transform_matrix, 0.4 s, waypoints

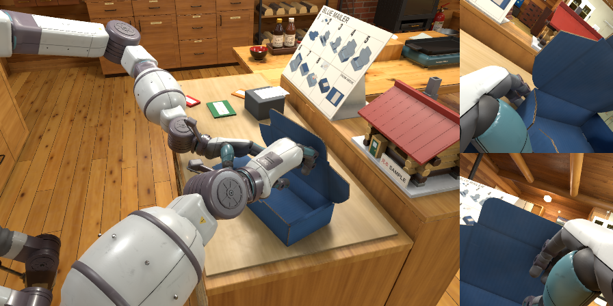R 818 -242 933, 55 36 -76, 75 18 63, 30, tips 22 33 153, 30 83 154, 6 83 155. L 788 -99 819, 27 -89 -37, -96 -29 0, 119, tips 22 18 149, 30 -138 148, 6 -134 153. Base. Camera 538 -760 1388, 21 79 -57, 96 -26 -1
right matrix: -0.365 0.754 0.546 0.818 0.914 0.180 0.363 -0.242 0.175 0.632 -0.755 0.933; gripper: 0.030; thumb: 0.022 0.033 0.153; index: 0.030 0.083 0.154; middle: 0.006 0.083 0.155
left matrix: 0.104 -0.957 0.272 0.788 -0.357 -0.291 -0.888 -0.099 0.928 -0.004 -0.372 0.819; gripper: 0.119; thumb: 0.022 0.018 0.149; index: 0.030 -0.138 0.148; middle: 0.006 -0.134 0.153
base: 0.000 0.000 0.000

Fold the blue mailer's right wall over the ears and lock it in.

right matrix: -0.405 0.736 0.542 0.821 0.900 0.217 0.379 -0.243 0.162 0.641 -0.750 0.933; middle: 0.006 0.083 0.154
left matrix: 0.108 -0.956 0.271 0.788 -0.356 -0.292 -0.888 -0.100 0.928 0.000 -0.372 0.819; thumb: 0.021 0.017 0.149; index: 0.030 -0.139 0.147; middle: 0.005 -0.127 0.154
